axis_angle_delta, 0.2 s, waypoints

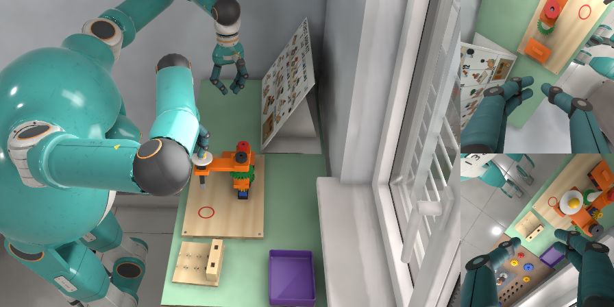R 316 -75 300, 2 2 -100, 71 71 3, 53, tips 0 -35 145, 12 35 146, -12 35 146. L 397 270 263, 1 0 -100, -88 -47 -1, 11, tips 0 15 145, 12 -14 147, -12 -14 147. Base. Camera 494 -1020 1114, -6 76 -65, 100 6 -3

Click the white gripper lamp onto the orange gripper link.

right position: -0.4 -1.6 0.6; rotation: -0.73 0.68 0.02 0.3; gripper: 5.4; thumb: 0.0 0.0 0.0; index: 0.0 0.0 0.0; middle: 0.0 0.0 0.0
left position: 0.0 0.0 0.0; gripper: 1.2; thumb: 0.0 0.1 0.1; index: 0.0 0.0 0.0; middle: 0.0 0.0 0.0
